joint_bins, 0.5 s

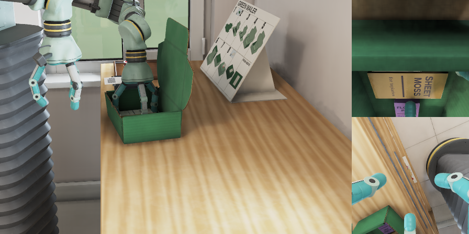R joints 110 48 -111 115 128 -94 -58, 444 -239 951, 0 0 -100, -87 50 0, 74, tips 0 -45 147, 39 23 146, -39 22 147. L joints 70 33 -84 102 -137 95 103, 499 110 803, 9 -15 -99, 45 89 -9, 105, tips 0 58 146, 58 -34 146, -48 -28 146. Torso joints 333. Base. Camera 1042 -1345 1355, -27 90 -34, 96 28 0

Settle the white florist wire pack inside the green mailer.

128 128 128 128 128 128 128 133 128 128 128 128 128 128 128 128 128 127 129 128 130 126 127 129 207 128 137 127 131 125 128 125 126 128 128 128 128 128
